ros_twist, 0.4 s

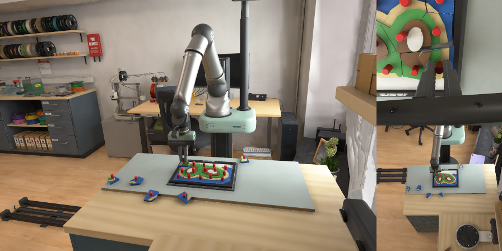R 514 -99 76, 0 0 -100, 6 -100 0, 10. Base. Camera 1441 170 544, -92 -24 -31, -23 97 -6

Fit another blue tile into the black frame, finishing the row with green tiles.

twist: {linear: {x: 0.001, y: -0.002, z: -0.008}, angular: {x: 0.00, y: 0.00, z: 0.00}}
gripper: {position: 0.000}
cmd_vel: {linear: {x: 0.000, y: 0.000}, angular: {z: 0.000}}
